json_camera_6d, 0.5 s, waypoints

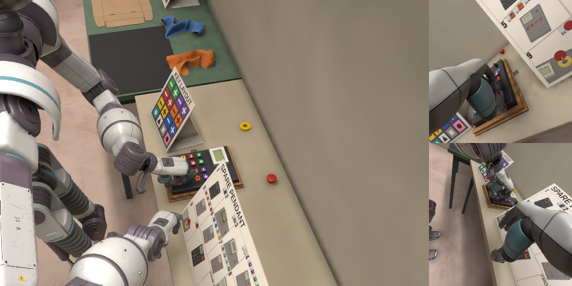R -153 298 1370, 1 63 78, 37 -73 58, 70, tips 21 13 153, 30 103 155, 6 104 155. L -120 137 1584, 11 49 87, -95 32 -6, 4, tips 24 -40 133, 27 -73 135, 8 -56 78. Base. Camera 2094, 1 -67 -74
{"right": {"position": [-0.153, 0.298, 1.370], "rotation": [-0.930, -0.281, 0.238, 0.368, -0.726, 0.581], "gripper": 0.070, "thumb": [0.021, 0.013, 0.153], "index": [0.030, 0.103, 0.155], "middle": [0.006, 0.104, 0.155]}, "left": {"position": [-0.120, 0.137, 1.584], "rotation": [0.304, 0.812, -0.498, -0.946, 0.319, -0.057], "gripper": 0.004, "thumb": [0.024, -0.040, 0.133], "index": [0.027, -0.073, 0.135], "middle": [0.008, -0.056, 0.078]}, "base": [0.000, 0.000, 0.000]}

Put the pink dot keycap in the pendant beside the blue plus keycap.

{"right": {"position": [-0.153, 0.298, 1.370], "rotation": [-0.930, -0.281, 0.238, 0.368, -0.726, 0.581], "gripper": 0.070, "thumb": [0.021, 0.013, 0.153], "index": [0.030, 0.103, 0.155], "middle": [0.006, 0.104, 0.155]}, "left": {"position": [-0.123, 0.138, 1.585], "rotation": [0.304, 0.813, -0.497, -0.946, 0.319, -0.057], "gripper": 0.000, "thumb": [0.026, -0.051, 0.128], "index": [0.028, -0.064, 0.131], "middle": [0.008, -0.056, 0.078]}, "base": [0.000, 0.000, 0.000]}
